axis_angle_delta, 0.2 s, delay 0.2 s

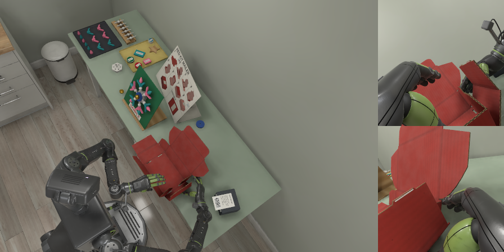R 544 -114 893, -23 84 -50, 92 36 18, 96, tips 15 -12 123, 21 106 124, 4 106 126, -13 107 122, -28 105 102. L 379 -37 956, 74 -25 -63, -60 19 -78, 96, tips 15 12 123, 21 -105 124, 4 -106 125, -12 -107 122, -28 -101 104. Base. Camera 171 -390 2444, 34 33 -88, 82 -57 10

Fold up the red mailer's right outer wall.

right position: -0.4 0.3 0.1; rotation: 0.20 -0.38 0.90 1.1; thumb: 0.0 0.3 0.1; index: 0.0 -0.3 0.1; middle: 0.0 -0.4 0.0; ring: 0.0 -0.4 0.0; little: 0.0 -0.3 0.2
left position: 0.7 0.0 0.0; thumb: 0.1 0.0 0.0; index: 0.0 0.0 0.0; middle: 0.0 0.0 0.0; ring: 0.0 0.1 0.0; little: -0.1 -0.2 -0.2
base: 0.0 0.0 0.0
